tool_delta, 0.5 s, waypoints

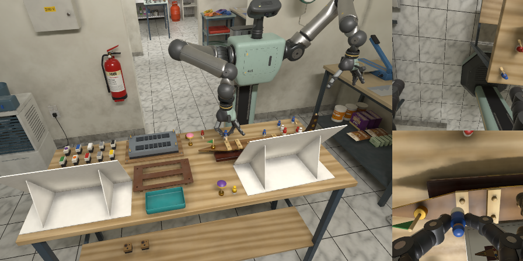R 120 721 980, 2 100 1, 98 -2 19, 11, tips 0 -15 144, 23 78 145, 0 14 146, -23 83 143. L 748 584 1200, 0 100 0, -98 0 -20, 126, tips 0 76 145, 23 -102 129, 0 -74 147, -23 -102 129. Base. Camera 850, -2 58 81, 100 3 0

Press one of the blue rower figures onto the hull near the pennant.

R466510510499499489489t500517492i500500500m500473485r500505497 L500500500t500500500i500499499r500499499 B500500500
